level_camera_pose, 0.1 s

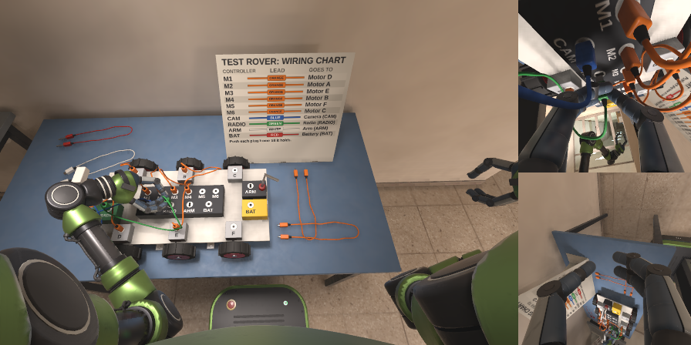R 547 561 291, -20 89 40, 7 42 -90, 24, tips 0 -22 145, 12 20 147, -12 20 146. L -292 695 308, 64 77 3, 25 -25 94, 1, tips 0 12 145, 12 2 143, -12 -15 146. Base. Head -1 60. Camera 1647, 0 87 50, 100 0 0
R637640323480589540507542410024t500500500i500500500m500500500 L427674327564577503525475594001t500500500i500500500m500500500 B500500500 E500500

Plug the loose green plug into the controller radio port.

L427676327564576504524474594000t500491497i500501500m500514495
